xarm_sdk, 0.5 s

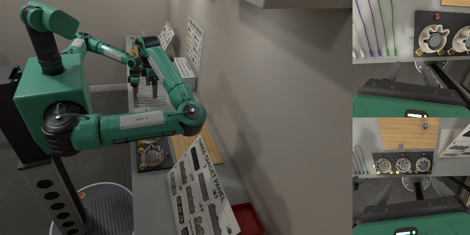R 423 31 368, 0 0 -100, 0 -100 0, 110. L 403 377 139, -7 -11 -99, -31 -94 13, 60. Base. Camera 215 -825 900, 29 73 -62, 94 -34 3
right.set_servo_cartesian([423.2, 30.9, 367.8, 179.9, 0.1, 0.0])
right.set_gripper_position(850)
left.set_servo_cartesian([402.9, 377.1, 139.0, 172.8, 1.8, -18.4])
left.set_gripper_position(464)
base.move(0.0, 0.0, 0.0)

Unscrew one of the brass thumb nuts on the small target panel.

right.set_servo_cartesian([423.1, 30.9, 367.5, 179.9, 0.1, 0.0])
left.set_servo_cartesian([394.9, 340.2, 149.8, 176.4, 0.1, -25.9])
